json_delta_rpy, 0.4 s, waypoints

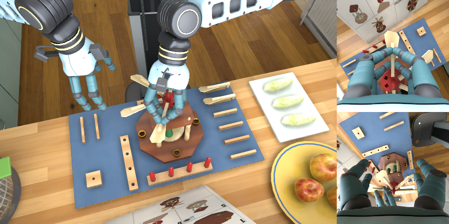R 509 -139 243, 3 18 -98, -99 14 0, 99, tips 19 -58 131, 19 58 131, -19 58 131, -19 -58 131. L 584 5 214, 46 -19 -87, -33 -94 3, 0, tips 19 6 130, 19 -6 130, -19 -10 131, -19 9 131. Base. Camera 886 -4 738, -51 4 -86, 8 100 0

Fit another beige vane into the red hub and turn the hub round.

{"right": {"position": {"x": -0.1, "y": 0.6, "z": 0.1}, "rotation": {"roll": -0.6, "pitch": 0.2, "yaw": -0.2}, "thumb": {"thumb_x": 0.0, "thumb_y": -0.1, "thumb_z": 0.0}, "index": {"index_x": 0.0, "index_y": -0.6, "index_z": 0.0}, "middle": {"middle_x": 0.0, "middle_y": -0.5, "middle_z": 0.0}, "ring": {"ring_x": 0.0, "ring_y": 0.5, "ring_z": 0.0}}, "left": {"position": {"x": -4.8, "y": -9.7, "z": 0.0}, "rotation": {"roll": -0.1, "pitch": 0.0, "yaw": -12.2}, "thumb": {"thumb_x": 0.0, "thumb_y": -5.5, "thumb_z": -2.0}, "index": {"index_x": 0.0, "index_y": 9.2, "index_z": -4.3}, "middle": {"middle_x": 0.0, "middle_y": 12.3, "middle_z": -5.7}, "ring": {"ring_x": 0.0, "ring_y": -12.8, "ring_z": -5.6}}}
